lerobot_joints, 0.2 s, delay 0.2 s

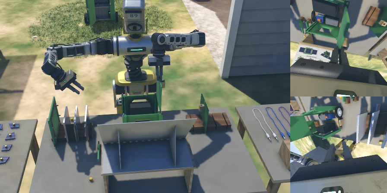R joints 108 69 -95 77 -46 98 11, 439 -339 330, -5 64 -77, 7 -76 -64, 24. L joints 121 26 -89 88 -79 97 -118, 484 93 410, 31 0 -95, 0 100 0, 5. Torso joints 480. Base. Camera 1847 -116 1334, -79 8 -61, 10 100 0
{"right_j1.pos": 108.4, "right_j2.pos": 68.7, "right_j3.pos": -95.0, "right_j4.pos": 76.7, "right_j5.pos": -45.8, "right_j6.pos": 98.0, "right_j7.pos": 11.1, "right_grip.pos": 22, "left_j1.pos": 120.7, "left_j2.pos": 26.3, "left_j3.pos": -89.3, "left_j4.pos": 87.6, "left_j5.pos": -78.9, "left_j6.pos": 96.8, "left_j7.pos": -118.1, "left_grip.pos": 5, "t1.pos": 480.4, "forward.pos": 0.0, "left.pos": 0.0, "turn_left.pos": 0.0}

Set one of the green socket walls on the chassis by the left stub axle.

{"right_j1.pos": 108.4, "right_j2.pos": 68.8, "right_j3.pos": -95.0, "right_j4.pos": 76.8, "right_j5.pos": -45.8, "right_j6.pos": 98.0, "right_j7.pos": 11.1, "right_grip.pos": 22, "left_j1.pos": 120.4, "left_j2.pos": 27.4, "left_j3.pos": -89.4, "left_j4.pos": 90.5, "left_j5.pos": -80.1, "left_j6.pos": 95.5, "left_j7.pos": -116.5, "left_grip.pos": 0, "t1.pos": 480.5, "forward.pos": 0.0, "left.pos": 0.0, "turn_left.pos": 0.0}
